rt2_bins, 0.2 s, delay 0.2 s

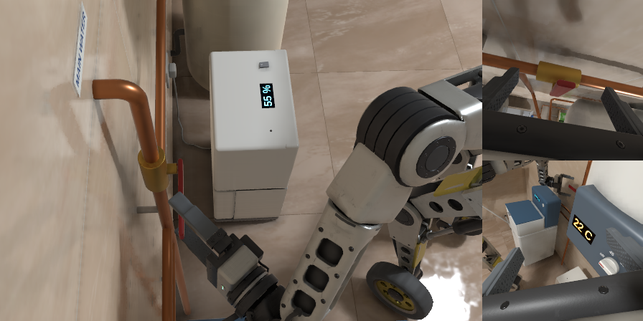R 422 -89 1250, -16 92 -36, 89 29 35, 110. L 345 668 1001, 100 -7 2, -2 2 100, 110. Camera 134 829 1677, 28 -37 -89, -75 -66 4

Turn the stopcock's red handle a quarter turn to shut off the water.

0 128 128 128 128 128 128 0 96 115 132 128 128 128 1
